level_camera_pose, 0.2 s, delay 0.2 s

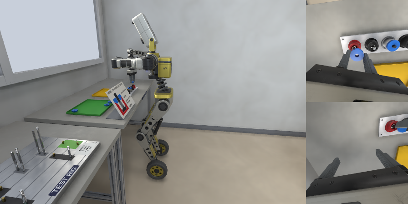R -246 277 1811, 0 100 0, -5 0 -100, 110. L -214 358 1623, 0 100 0, -46 0 -89, 38. Base. Camera 449, 0 34 94, 100 0 0
R438569703500600500495500400110 L446590656500600500454500411038 B500500500

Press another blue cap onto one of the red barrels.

L448591658500600500453500411000
